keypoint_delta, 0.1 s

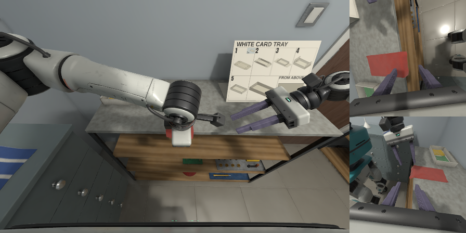R 226 342 268, -79 61 0, 1 1 100, 50. L 21 389 255, 3 94 35, -1 35 -94, 75. Base. Head 0 49. Camera 1352, 0 75 66, 100 0 0

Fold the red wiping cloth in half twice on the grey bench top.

R500500500500500500500500500 L498509488502497530501485514 B500500500
